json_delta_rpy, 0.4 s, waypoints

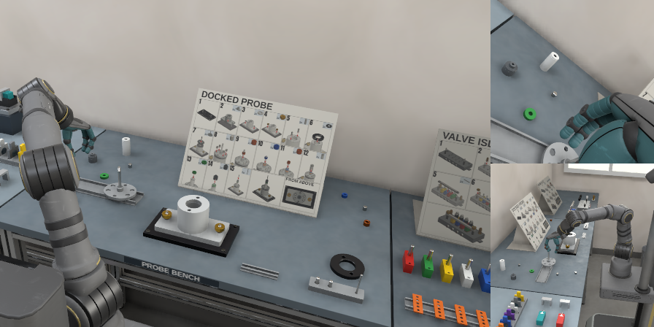R 441 258 994, 0 -1 -100, 94 -34 0, 27, tips 13 20 105, 20 59 106, 6 59 106. Base. Camera -496 -400 1592, 86 19 -48, 26 -96 9

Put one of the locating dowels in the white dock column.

{"arm": {"position": {"x": -0.8, "y": 0.1, "z": 26.5}, "grip": 0.25, "thumb": {"thumb_x": -0.4, "thumb_y": 2.6, "thumb_z": 0.0}, "index": {"index_x": 0.0, "index_y": -2.8, "index_z": -0.2}, "middle": {"middle_x": 0.0, "middle_y": -2.5, "middle_z": -0.2}}, "base": {"forward": 0.0, "left": 0.1, "turn_left": 0.0}}
